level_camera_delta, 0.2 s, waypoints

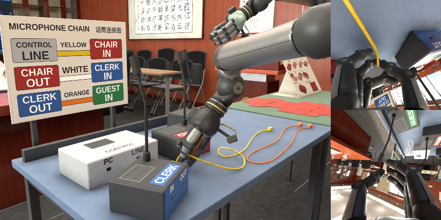R 205 -22 1265, -79 60 -10, 31 25 -92, 4, tips 0 -12 145, 23 10 147, 0 10 147, -23 10 147. L 45 301 750, -58 79 -22, -22 -41 -88, 0, tips 0 -6 136, 23 -37 146, 0 -20 146, -23 20 112. Base. Camera 1135, 0 22 97, 100 0 0

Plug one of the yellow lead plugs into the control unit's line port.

R499501500501500500500t500500500i500500500m500500500r500500500 L500500500499500500500t500499499i500499500m500502500r500500501 B500500500
